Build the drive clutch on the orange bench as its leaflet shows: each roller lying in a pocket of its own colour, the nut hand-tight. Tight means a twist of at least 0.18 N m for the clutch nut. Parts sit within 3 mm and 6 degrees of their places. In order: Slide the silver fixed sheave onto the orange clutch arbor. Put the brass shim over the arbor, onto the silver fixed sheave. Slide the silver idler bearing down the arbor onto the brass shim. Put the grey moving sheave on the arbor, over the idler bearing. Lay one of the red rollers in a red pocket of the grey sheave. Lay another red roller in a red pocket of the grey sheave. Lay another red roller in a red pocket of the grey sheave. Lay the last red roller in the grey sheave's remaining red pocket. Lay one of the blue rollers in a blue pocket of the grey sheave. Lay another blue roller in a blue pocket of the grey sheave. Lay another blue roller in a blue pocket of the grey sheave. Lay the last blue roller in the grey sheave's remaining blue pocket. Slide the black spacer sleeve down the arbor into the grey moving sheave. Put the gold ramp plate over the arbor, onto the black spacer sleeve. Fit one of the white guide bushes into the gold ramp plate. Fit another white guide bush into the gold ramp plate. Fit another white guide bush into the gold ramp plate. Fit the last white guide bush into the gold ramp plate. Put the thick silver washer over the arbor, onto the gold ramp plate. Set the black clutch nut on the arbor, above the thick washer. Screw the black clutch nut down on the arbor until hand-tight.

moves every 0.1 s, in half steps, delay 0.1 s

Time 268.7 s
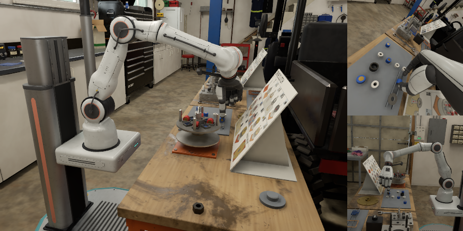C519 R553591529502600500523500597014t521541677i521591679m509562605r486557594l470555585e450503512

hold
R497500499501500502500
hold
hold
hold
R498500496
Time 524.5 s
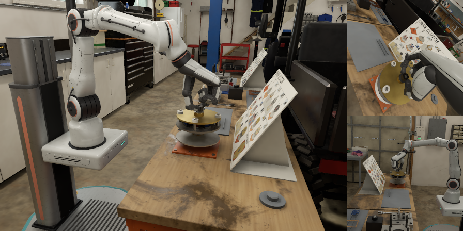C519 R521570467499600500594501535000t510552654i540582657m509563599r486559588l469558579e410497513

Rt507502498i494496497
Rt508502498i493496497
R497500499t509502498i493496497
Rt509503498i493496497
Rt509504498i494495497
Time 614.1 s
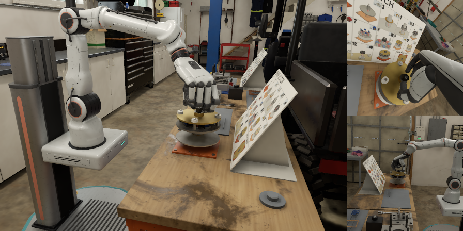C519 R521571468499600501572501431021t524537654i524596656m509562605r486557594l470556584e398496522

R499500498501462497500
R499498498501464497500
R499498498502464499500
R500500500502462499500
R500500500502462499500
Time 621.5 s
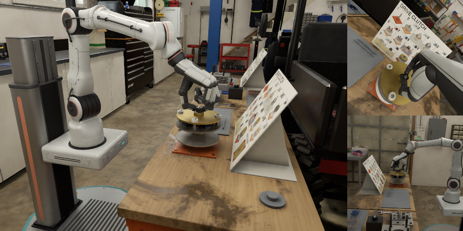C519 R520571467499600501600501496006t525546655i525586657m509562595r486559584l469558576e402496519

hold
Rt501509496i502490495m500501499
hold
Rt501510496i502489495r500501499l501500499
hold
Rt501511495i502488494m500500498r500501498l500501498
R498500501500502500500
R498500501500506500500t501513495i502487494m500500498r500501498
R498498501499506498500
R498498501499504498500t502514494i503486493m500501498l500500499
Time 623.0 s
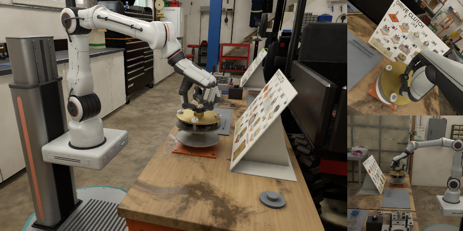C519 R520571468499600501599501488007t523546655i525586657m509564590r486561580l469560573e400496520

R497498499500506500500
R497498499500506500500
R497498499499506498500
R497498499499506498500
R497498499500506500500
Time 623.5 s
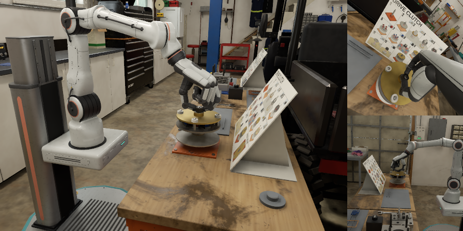C519 R521571468499600501599501483007t522546655i525585657m509564590r486561580l469560573e400496520

R497498497500506500500t505515493i503485493m500500499r499501500l500500499
R495498498500506500500
hold
hold
R496500500499504498500
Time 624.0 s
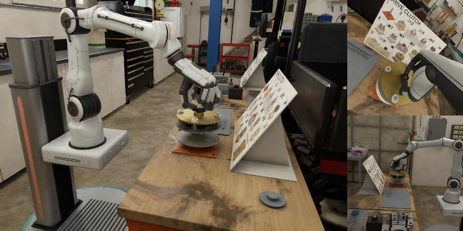C519 R520571468499600501598502479007t523547655i526585657m509564589r485561580l469560572e399496521

hold
hold
R497500499500504500500
hold
hold
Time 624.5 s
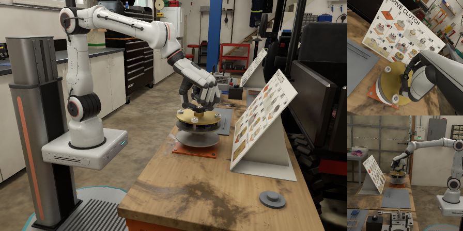C519 R520571468499600501597501477007t523547655i526585657m509564589r485561580l469560572e399496521

R496500500500504500500
hold
hold
R496500500500504500500
R496500500500506500500
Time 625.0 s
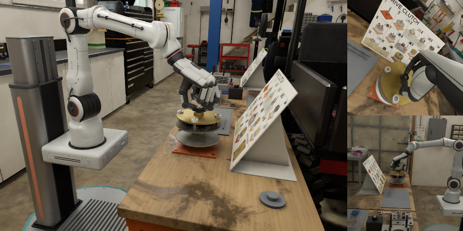C519 R520571468499600501597501476007t523547655i526586657m509564589r485561580l469560572e398496521

R496500500500506500500t506515493
hold
R496500500500504500500
hold
R496500500500504500500
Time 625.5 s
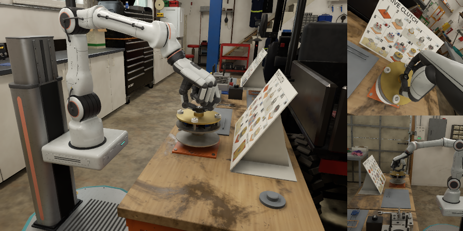C519 R520571468499600500596501473007t523547655i526586657m509564589r485561580l469560572e398496521

hold
R496500500500504500500
hold
R496500500500504500500
hold
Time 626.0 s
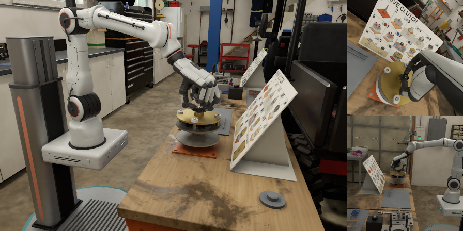C519 R520571468499600500596501471007t523547655i526586657m509564589r485561580l469560572e398496522

R496500500500504500500
hold
R496500500500504500500
hold
R498498501500500500500
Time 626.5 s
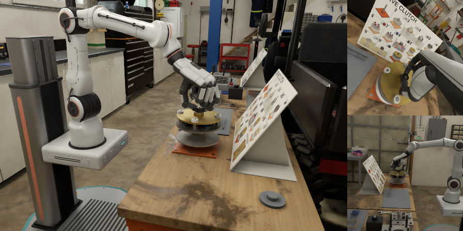C519 R520571468499600500595501470007t523547655i526586657m509564589r485561580l469560572e398496522

hold
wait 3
Rt507517492i502484492
R497498499500504500500t507518491i502483491
R497498499500506500500i503482491
R498498501500506500500
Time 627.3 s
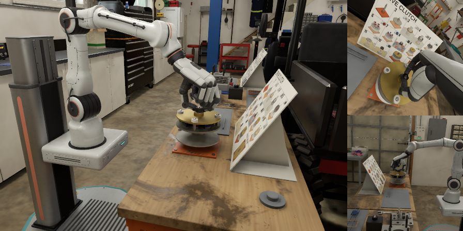C519 R520571468498600500595502469007t524547655i525585657m509564589r485561580l469560572e398496522

R498498501499506498500
R498498501499506498500
R499498503500506500500
hold
R499498503502504499500
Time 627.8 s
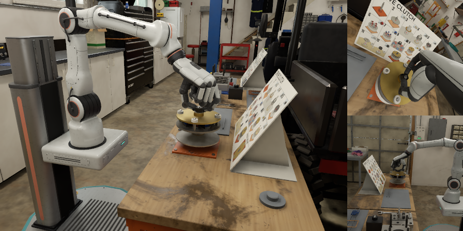C519 R520571468499600500594501466007t524546655i526585657m509564589r485561580l469560572e398496522

hold
R498498501500504500500
hold
R499498503500504500500
hold
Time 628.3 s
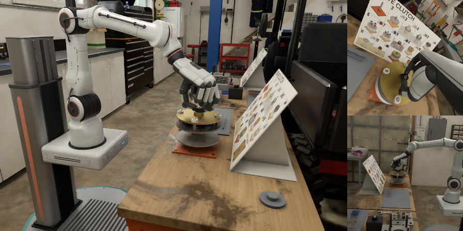C519 R520571468499600500594501465007t524546655i526585657m509564589r485561580l469560572e398496522

hold
R497500503500504500500
hold
R498500501500504500500
R498500501502506499500
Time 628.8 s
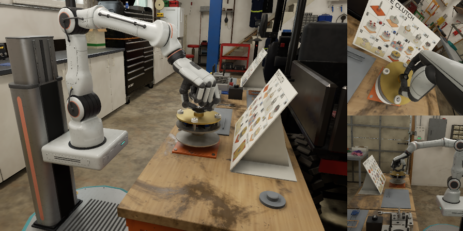C519 R520571468499600500593501463007t524546655i526585657m509564589r485561580l469560572e397496522

R499500503500508500500
hold
R499498503500506500500
R498498501502508499500
hold
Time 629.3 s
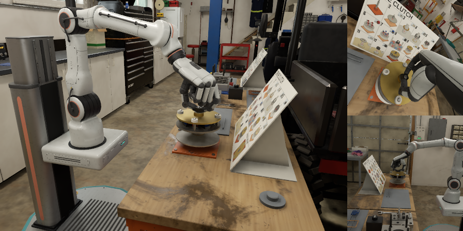C519 R520571468499600500591501460007t524546655i526585657m509564589r485561580l469560572e397496522

R499498503500506500500
R498498501500500500500
hold
hold
hold
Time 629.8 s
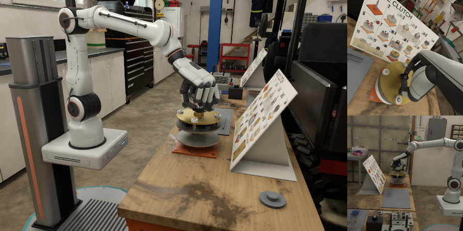C519 R520571468499600501591501460007t524546655i526585657m509564589r485561580l469560572e397496522

hold
Rt505514493i502487493
Rt502505498i501495498
Rt500499500i500501500
Rt500498500
Rt500497500i500502500
Rt500497500i499502500
Rt500495500i499506500m500499502r500499502l500499502
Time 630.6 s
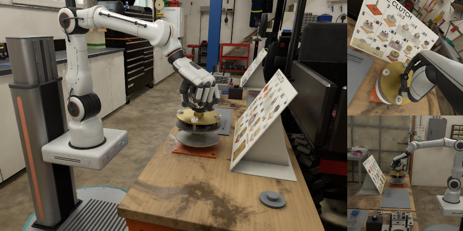C519 R520571468499600501591501459010t524544655i526587657m509564589r485561580l469560572e397496522

Rt499490500i498512499m500499508r500500505
Rt500492500i499510499m500497511r500499506l501497507
Ri499505500m500498510r501495506l502496506
Rt500499500m499500508r501496506l501498507
Rr500500505l501499505
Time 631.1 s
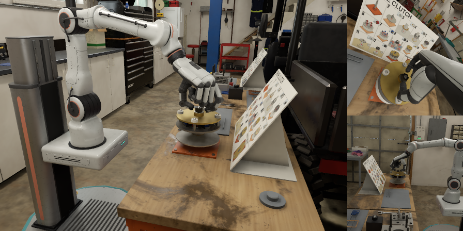C519 R520571468499600501591501459024t524535655i524599657m509561601r486558587l470556579e397496522

Rr500501505l500501504
Rm500500501r500500503l500500503
Rr500499502
Rm500500501r500499501
Rr500500501
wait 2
R500482500t499495503i499505503
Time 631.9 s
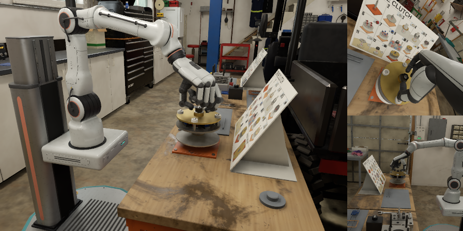C519 R520571468499600501591501459024t524534655i523599657m508562605r486557594l470556585e397496522

R499464498t496491512i498510513
R493444494500498500500t497488518i498514520
R487436486500496500500t500487517i499512516
R475440470500492500500t502491510
R463456453500488500500t501495503i500503501
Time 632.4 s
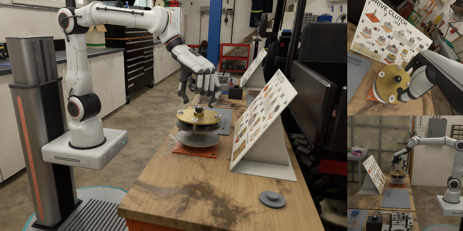C519 R519558466499600500592501461048t522519675i521616678m508562605r486557594l470556585e396496522

R458468442500486500500t500498501i500501500
R454470440500484500500
R454470440501484502500t499499500
R455470441501484502500
R455472441500484500500
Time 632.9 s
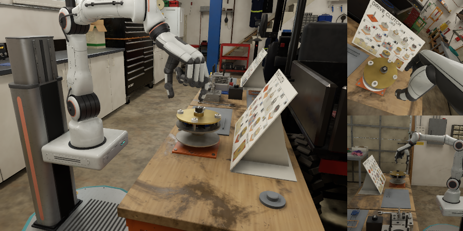C519 R507549450499600500597501475053t521516677i521617678m508562605r486557594l470556585e397496522

R453472442500484500500
R457474445501486502500
R462478451501486502500
R472484462501490502500
R482490475499494503500
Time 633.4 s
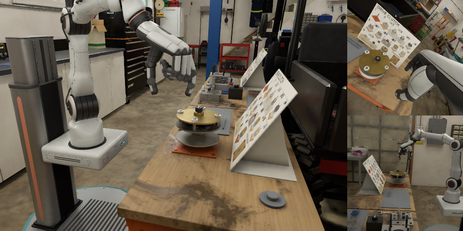C519 R496542435500600500599500489053t521515677i521617678m508562605r486557594l470556585e401496516

R490494489
hold
hold
hold
hold
R508506507t500503500i500497500
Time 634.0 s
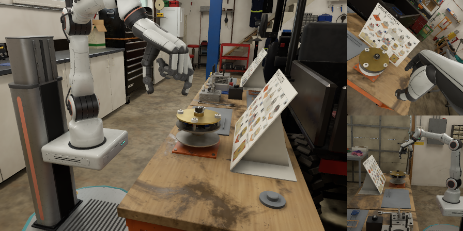C519 R494542433499600500600501490053t521516677i521617678m508562605r486557594l470556585e403496514

R516514515500502500500t500506497i500492492
R525524521500504500500t501511490i501488485
R530530528500506500500t501511482i502488480
R534534531500506500500i502490486
R534532531499506498500i502490494
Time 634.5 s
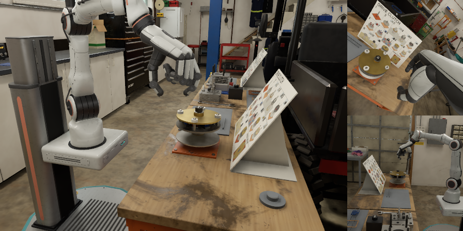C519 R499547437498600501599502488034t522528667i522603663m508562605r486557594l470556585e402496516

R534532531499506498500t501506494i501496499
R532532531499506498500t502511496i501495500
R534532531499506498500t500505498i500496498m500500499r500500499l500500499
R534532531499506498500t500498499i500497500m501500500r499500500l501500500
R533532529499506498500t500500499r500500501
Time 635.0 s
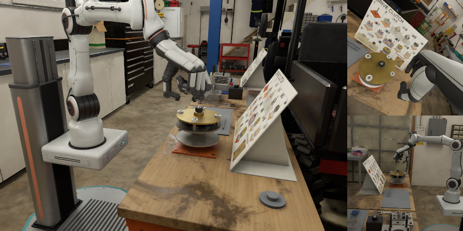C519 R508555445498600500598502483020t524537655i524594657m508562605r486557594l470556585e402496518

R530532528t501502499i500498500m500500501r500500501
R519534518500504500500t501511497i501491496m500500497r500500497l500500497
R507536510t500502500i500500499m499500500r500500499l499500500
R500530504501500497500t501505499i501497499m500500498r500500498l500500499
R498522501t500498502i499505502m500500502r500500502l500500502
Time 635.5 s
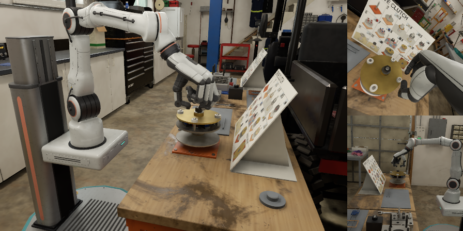C519 R515566451498600500597502478011t524542653i525588654m509562603r486557592l470556583e403496517

hold
R498502501
hold
hold
R500498500
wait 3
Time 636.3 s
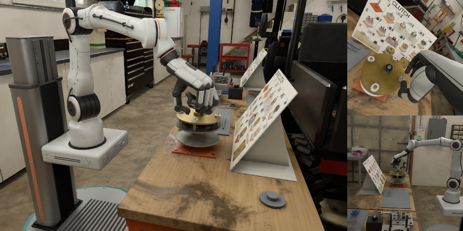C519 R516569451499600501598501478015t524540655i524592656m509562605r486557594l470556585e403496518

R498500501
R498502501
R500504500
R500508500
R498510501
R498510501
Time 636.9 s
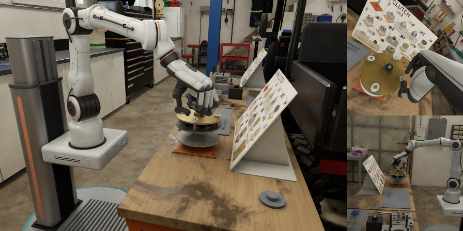C519 R516570451499600501598501478015t524540655i524592656m509562605r486557594l470556585e403496517

R498510501
R500510500
R500508500
R501508502
R499506503
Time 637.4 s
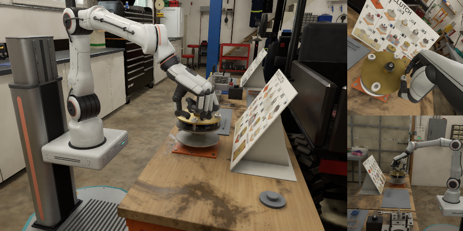C519 R516573451499600501598501478015t524540655i524592656m509562605r486557594l470556585e403496517

R498506501
hold
hold
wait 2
Rt500507500i500495501
hold
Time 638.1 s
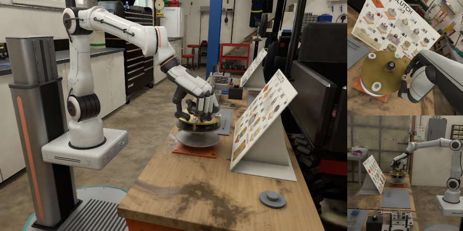C519 R516574451499600501598501478015t524541655i524592656m509562605r486557594l470556585e403496517

Ri500495500
Rt500498499i501494499
Ri501494499
Ri501495500
Rt501500500i500499500
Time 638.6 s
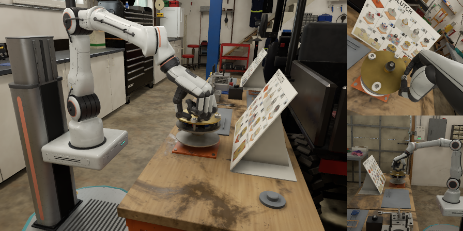C519 R516574451499600501598501478008t524544654i525584657m509562605r486557594l470556585e403496517

Rt501503500i500498499m500500499r500500499l500500499
Rt501505499i501496498m500500496r500500496l501500496
Ri501496497m500500495
Rt500505499i501495498m500500495r500500496l501501496
Rt500504499i500496499m500500495r500500496l501501496
Rm500500496r500500496
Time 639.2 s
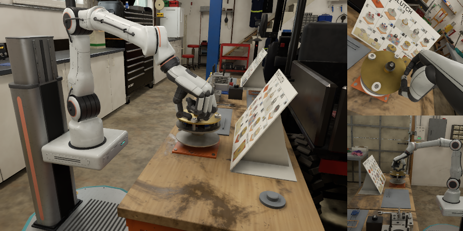C519 R516574451499600501598501478005t524546654i526583656m509562599r486557589l470556580e403496517

Rm500500496r500501496l500501497
Rt501505499i501495498m500500496r500501496l500501497
hold
Rt501506498i501494498m500501496r500501497l500501497
hold
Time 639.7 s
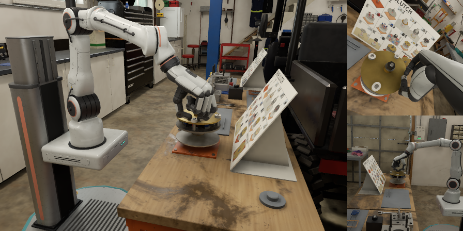C519 R516574451499600501598501478005t524546655i526583657m509562593r486558583l470558575e403496517

Rm500501497r500501497l500501498
hold
Rm500501499r499502498l500501499
hold
R500502500
hold
R502502499
hold
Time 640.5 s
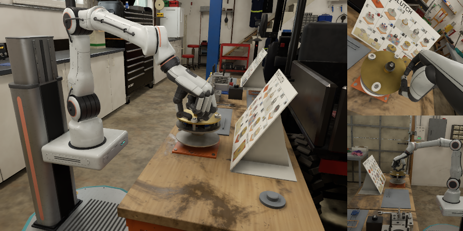C519 R516574451499600501598501478006t524546655i526582657m509564589r486560580l469560573e403496517

R502502499
hold
R502502499
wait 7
R502502499
hold
R504502500
hold
hold
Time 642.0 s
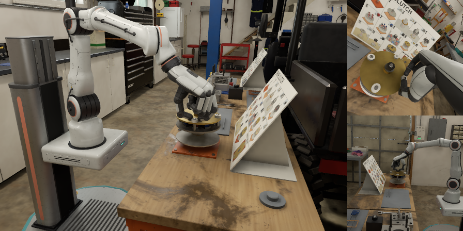C519 R517574451499600501598501478006t524545655i526581657m509564589r486560580l469560573e404496517

R504500498
hold
hold
hold
hold
Ri500497498m500500499r500501499
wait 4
R504502498
hold
R504500500
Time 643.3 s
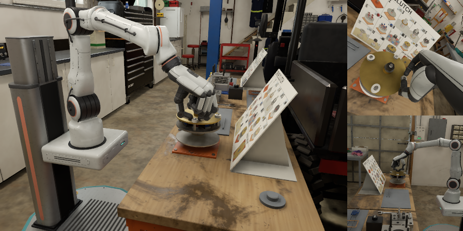C519 R517574451499600501598501478006t524545655i526581656m509564589r486561579l469560572e404496516

hold
R504502500
R504502498
R504502498
hold
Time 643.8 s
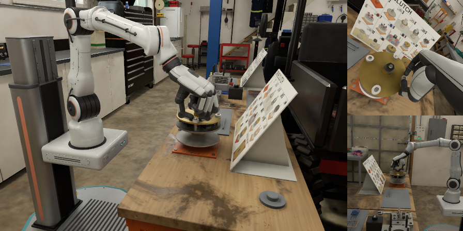C519 R518574451499600501598501478006t524545655i526581656m509564589r486561579l469560572e405496516

hold
R498500501t502508497i500497499
hold
hold
R500500500
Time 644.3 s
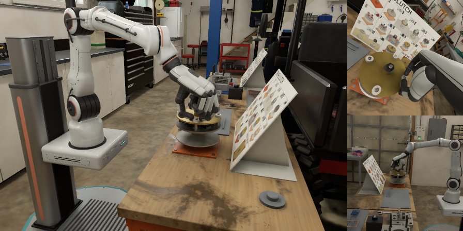C519 R518574451499600501598501478006t524546655i526582656m509564589r486561579l469560572e405496516

hold
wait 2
Rt501504498i500498499
Rt500501500i500499500
Rt500499500i500501500
Rt500498500i500502500
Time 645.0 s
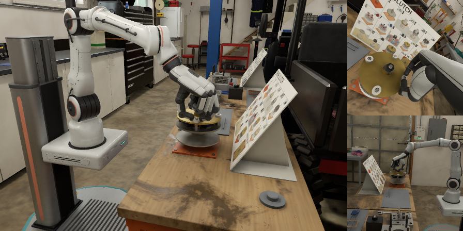C519 R518574451499600501598501478006t524546655i526582656m509564589r486561579l469560572e405496516

Rt500497500i500503500
Rt500497500i499503500
Rt500493500i499509500m500499505r500499502l501498503
Rt499491501i498511500m500499508r500499505l501497504
Rt500495500i499509500m500501510r500496507l501497508
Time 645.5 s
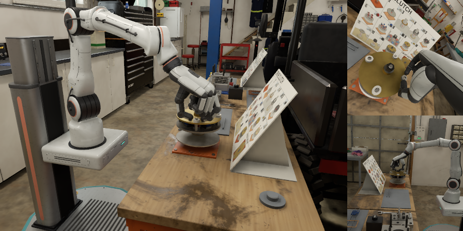C519 R518574451499600501598501478015t524540655i525590656m509563591r486560581l469558574e405496516

Rm499500509r500498508l500499505
Rm499499508r500500506l500499504
Rr500500506l500500502
Rr500500503l500500502
Rm500500502r500500503l501500502
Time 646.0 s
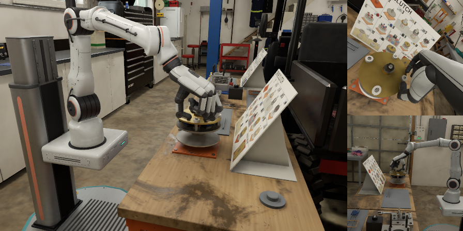C519 R518574451499600501598501478021t524536655i524596657m508562604r486557592l469556581e405496516

Rr500500502l501500502
Rl501500502
Rl500500502
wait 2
R498490501
R498482501
R500478504
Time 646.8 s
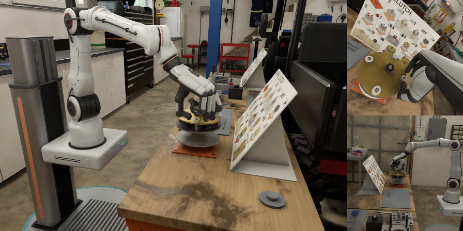C519 R518573451499600501598501478021t524537655i524596657m508562605r486557594l469556585e405496516

R501480511
R502484523
R504492533500498500500
R506498537
R506500537500498500500
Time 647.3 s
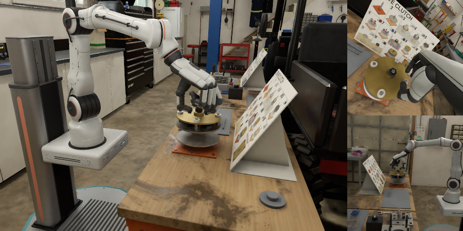C519 R519569456499600501598501479021t524537655i524596657m508562605r486557594l469556585e403496518

R504500538
R505500535500498500500
R504498533
R502502528
R501506517
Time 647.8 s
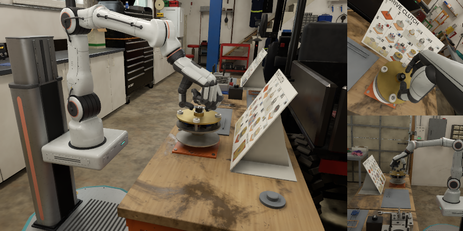C519 R520569466499600500598501480021t524537655i524596657m508562605r486557594l469556585e400496520

R501508506
hold
hold
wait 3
Rt500505500i500495500
hold
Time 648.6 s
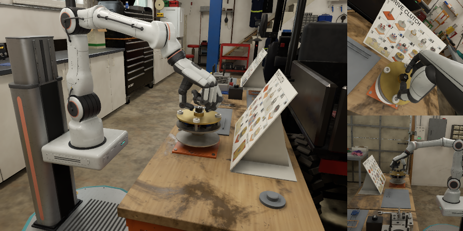C519 R521571467499600500598501480021t524537655i524596657m508562605r486557594l469556585e399496521

Ri500495500
Rt500502500i501495500
Ri501495500
Rt500502500i501494500
Rt500503500i500494500
